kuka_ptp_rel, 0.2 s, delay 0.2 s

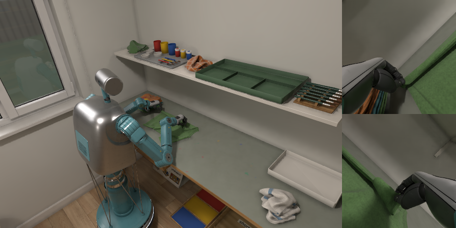R joints 31 25 -35 117 -7 -66 42, 582 -150 855, 47 3 -88, 88 5 47, 0, tips 14 46 121, 21 58 125, 3 55 124. L joints 33 21 -25 106 4 -61 27, 623 181 840, 40 -4 -92, -91 8 -40, 0, tips 13 -52 120, 22 -50 123, 5 -58 126. Torso joints 234. Base. Camera -426 -1248 1875, 54 66 -52, 74 -67 -9

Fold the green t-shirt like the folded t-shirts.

L: PTP_REL {A1 -0.01, A2 -0.01, A3 0.01, A4 -0.12, A5 0.00, A6 0.13, A7 -0.02}
